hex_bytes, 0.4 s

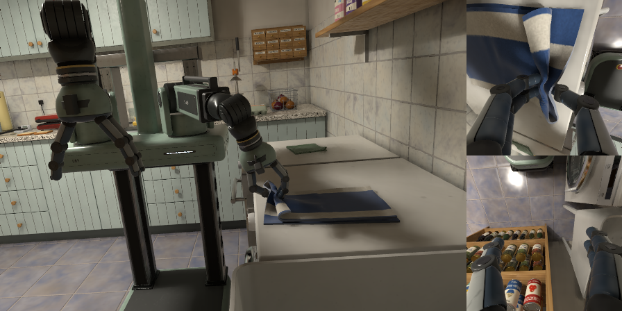R -256 137 542, 0 100 0, 100 0 -4, 126, tips 0 -75 146, 12 74 147, -12 74 147. L 81 303 774, 34 93 14, -94 33 11, 8, tips 0 12 144, 12 -13 146, -12 -13 146. Camera 1194, -2 24 97, 100 9 0

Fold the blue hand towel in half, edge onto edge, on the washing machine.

8007FC8008008008000008008008008008008008008008007E48F77457AF7848179E480089F80280077080080075D7FD
